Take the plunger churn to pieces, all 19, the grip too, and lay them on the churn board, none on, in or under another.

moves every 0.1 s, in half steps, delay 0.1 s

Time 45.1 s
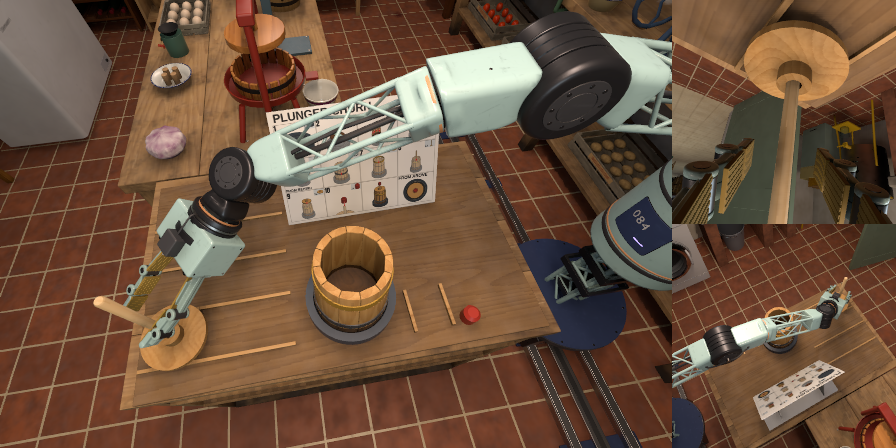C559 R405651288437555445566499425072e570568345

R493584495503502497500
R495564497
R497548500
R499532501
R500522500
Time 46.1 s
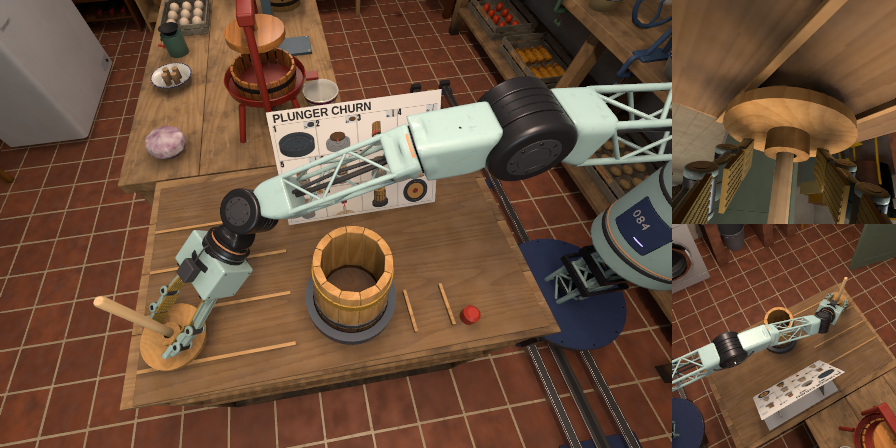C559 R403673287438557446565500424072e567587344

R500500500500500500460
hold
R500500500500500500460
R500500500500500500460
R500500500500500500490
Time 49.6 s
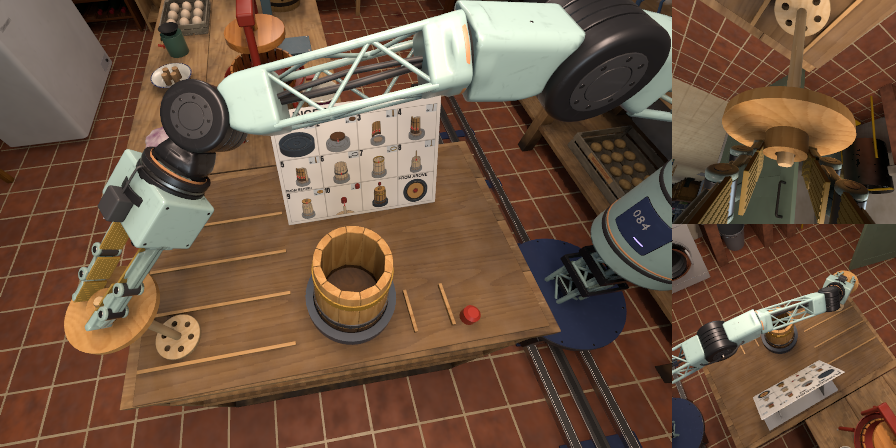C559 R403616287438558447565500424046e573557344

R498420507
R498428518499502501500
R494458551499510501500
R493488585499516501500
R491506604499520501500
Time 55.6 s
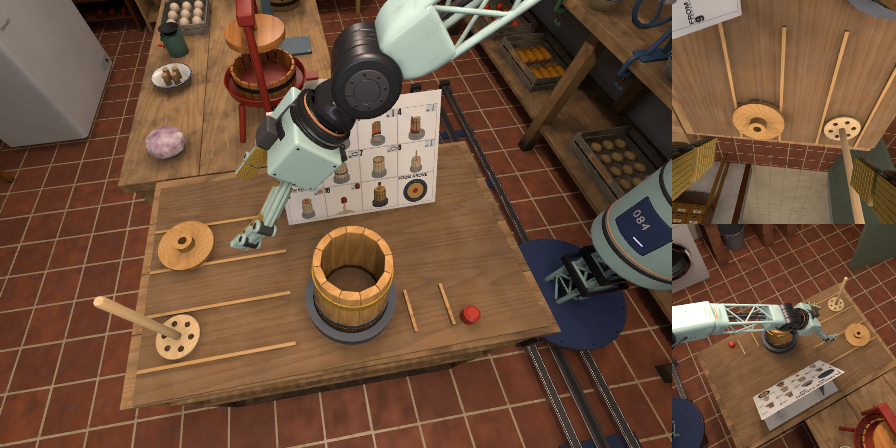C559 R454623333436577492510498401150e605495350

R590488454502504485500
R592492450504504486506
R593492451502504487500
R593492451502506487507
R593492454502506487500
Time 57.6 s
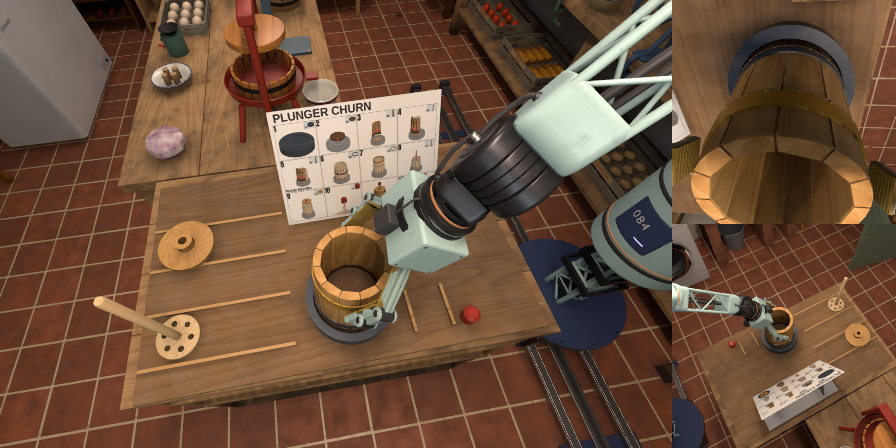C559 R502641309450587499501500400175e622482331

R499496501500500500497
R497492500500500500493
R497488500
R497490500
R497494500
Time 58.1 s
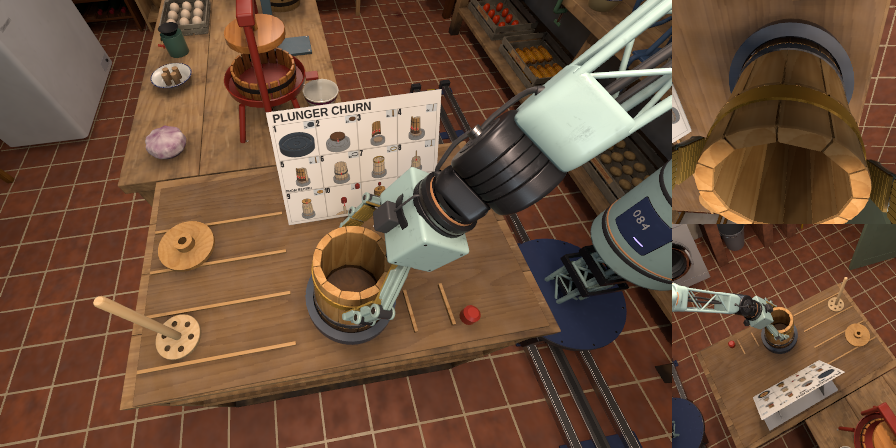C559 R502640309450587499501500400168e623481331

hold
hold
hold
R500500500500500500460
R500500500500500500460
R500500500500500500460
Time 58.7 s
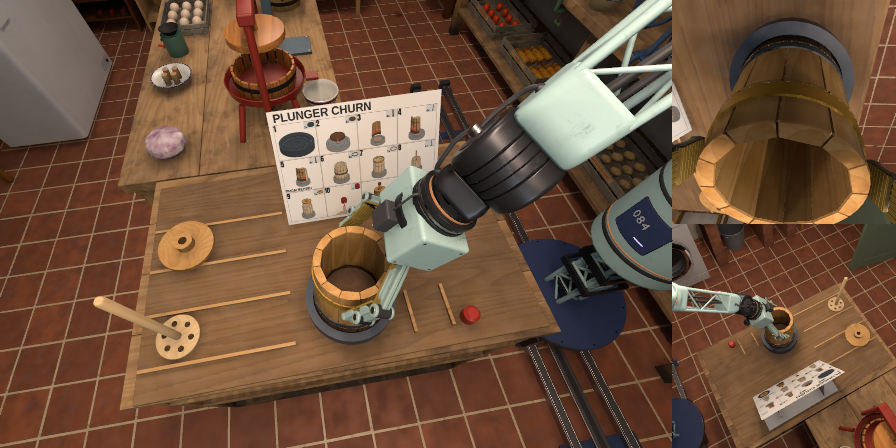C559 R501639309450587499501500400168e623481331

R500500500500500500460
R500500500500500500490
R500500500500500500490
R500500500500500500490
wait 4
R500498500
R500494500
R500488500
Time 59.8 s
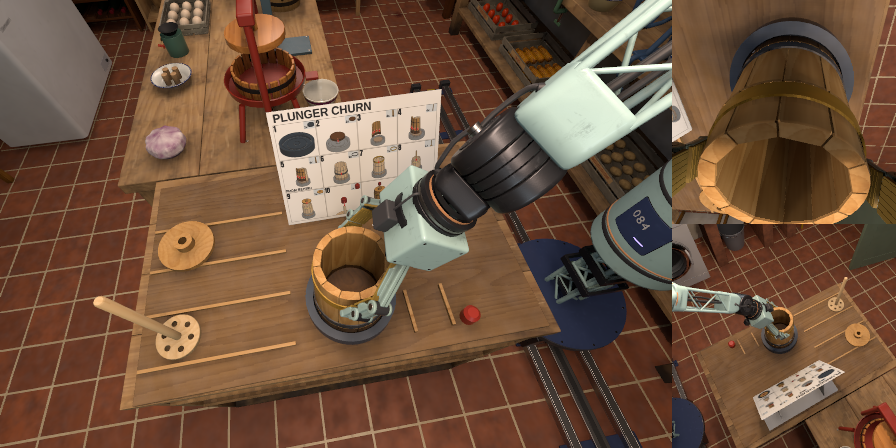C559 R501639309450587499501500400156e623481331

R500486500
R500486500
R500484500
R500486500
R500490500
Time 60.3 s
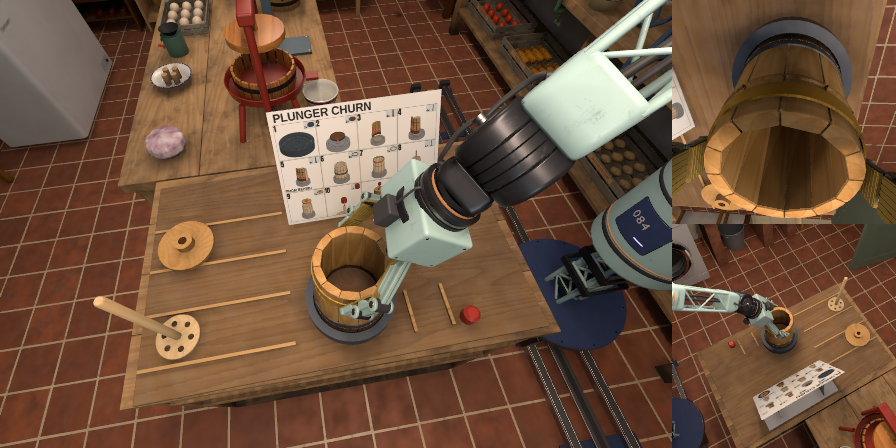C559 R501636309451587499501500400156e625479332

hold
hold
hold
hold
R500486500
R500470500
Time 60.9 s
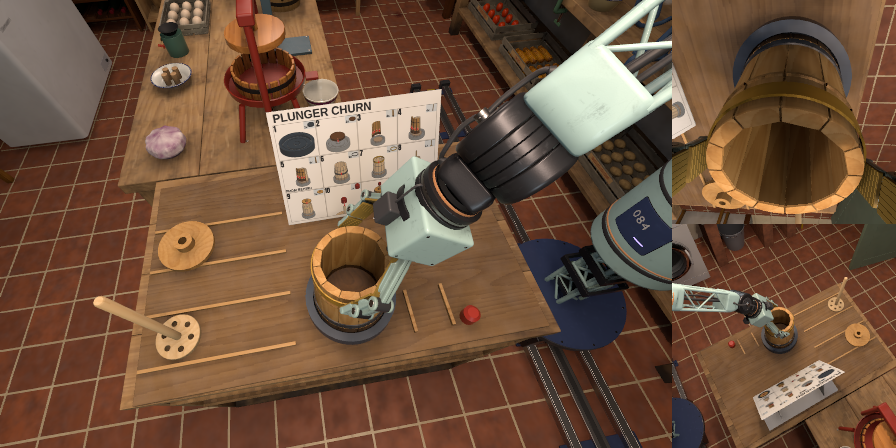C559 R501634309450587499501500400156e625479332

R500456500
R500450500
R496444501
R488444508
R459464526500502500500
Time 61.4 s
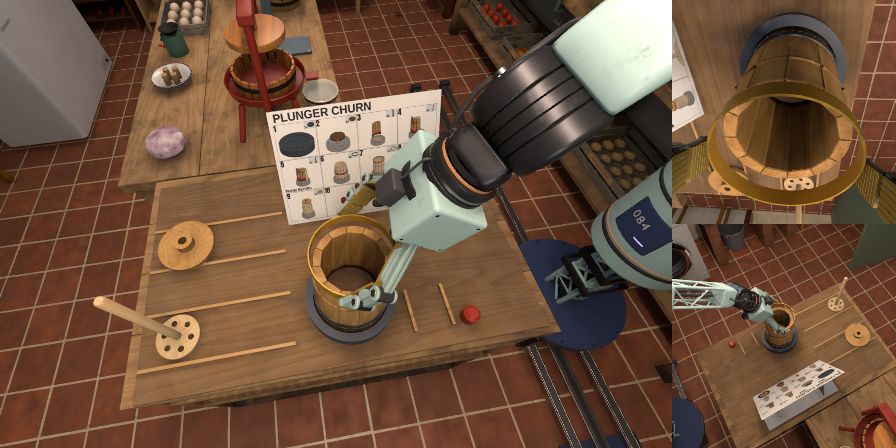C559 R501621309450587499501500400156e631474333

R431484543500506500500
R415498555499506501500
R415504558500506503500
R415504560501506504500
R413504559501508504500
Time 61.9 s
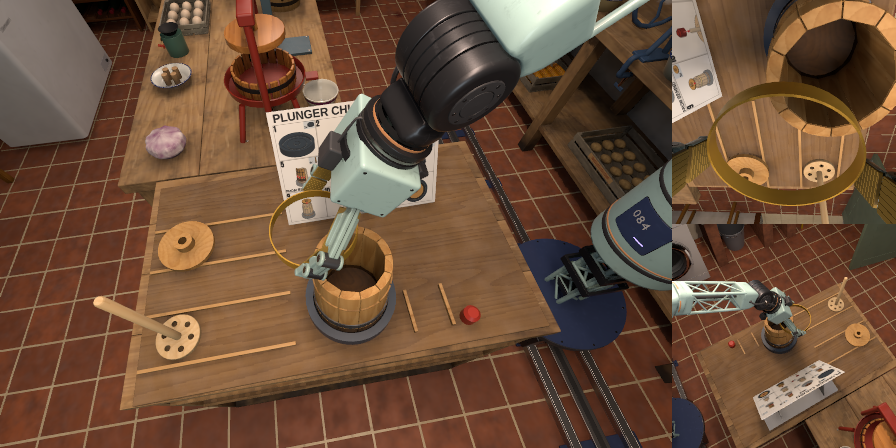C559 R484618320453588501498499400156e622480339

R413504559501508504500
R413504559501508507500
R413508559501506507500
R413512556501506507500
R419530554501506504500
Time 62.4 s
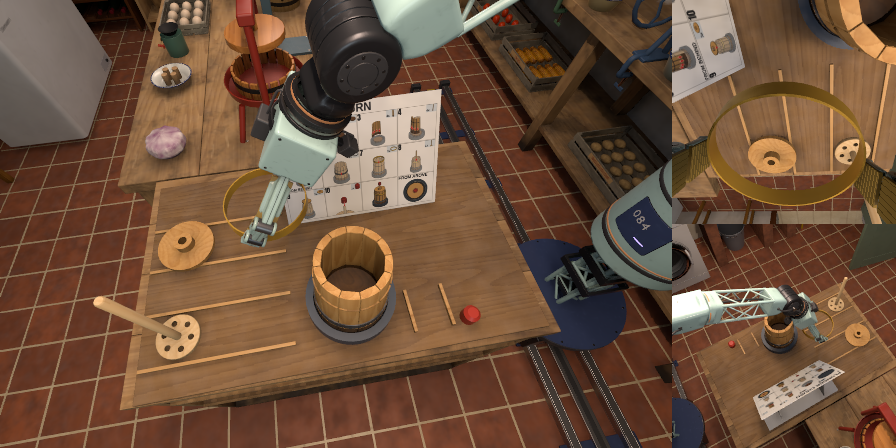C559 R459620337453588504491499400156e607494345

R428550548501506504500
R443572541
R457588530
R471596521
R478598517
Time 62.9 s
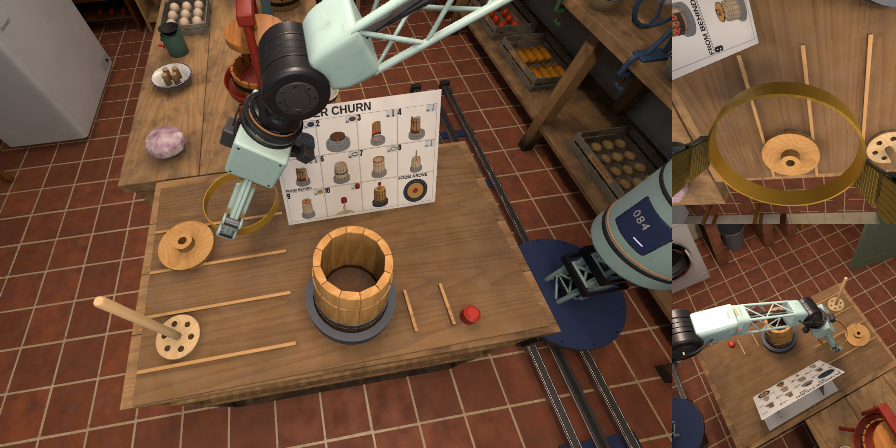C559 R443637347453588505488499401156e592513350

R479600516
R479602516
R479598516
R482592513
R487580509
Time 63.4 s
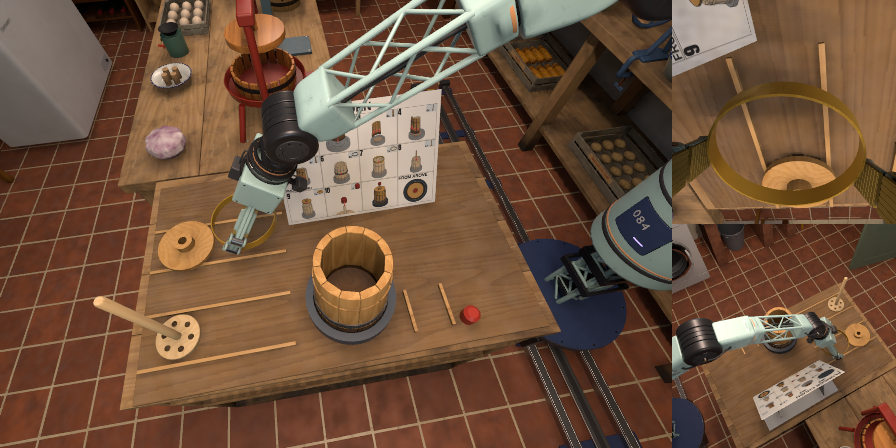C559 R437663352452588506488500401156e582531352

R491566505
R497548503
R500538500
R500534500
R500530500
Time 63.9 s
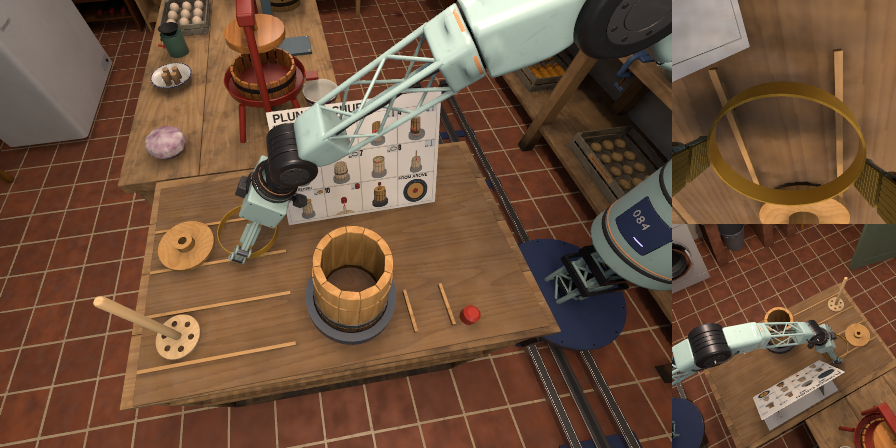C559 R435679353451587506488500401156e577542353

R500524500
R500518500
R501510499
hold
hold
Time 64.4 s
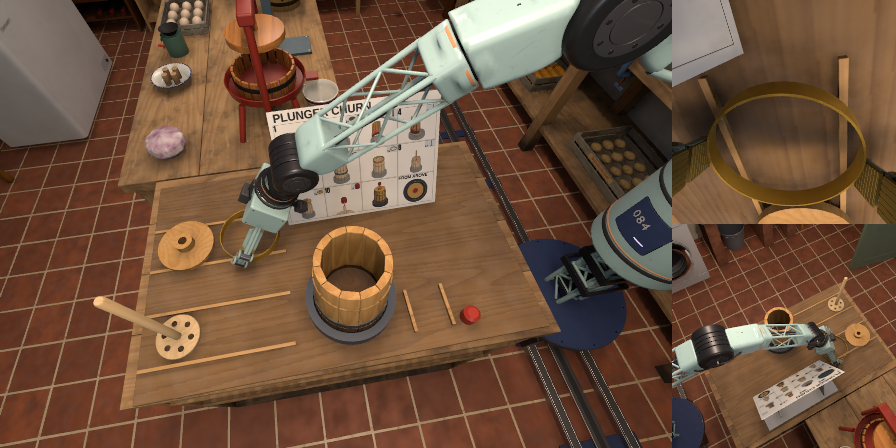C559 R435683353451587506488500401156e576545353

R500502500
R500502500500502500520
hold
R500502500500500500500
hold
